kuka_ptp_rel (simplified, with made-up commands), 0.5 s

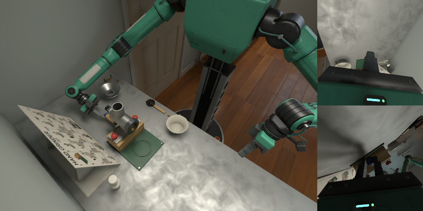R joints 40 33 -38 41 109 -97 93, 604 -320 42, -21 87 -45, -91 0 42, 19. L joints 5 63 -3 130 65 -82 -53, 479 352 265, 40 -22 -89, 91 3 40, 0. Torso joints 821. Base. Camera 889 287 864, -50 -39 -77, -63 77 2

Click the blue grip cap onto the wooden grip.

R: PTP_REL {A1 0.65, A2 0.41, A3 -2.21, A4 -0.33, A5 1.81, A6 0.61, A7 -0.38}
R: GRIP(0.0)
L: PTP_REL {A1 0.27, A2 -0.02, A3 -0.14, A4 -0.05, A5 0.06, A6 -0.14, A7 0.03}
SET_torso({t1 -0.8})
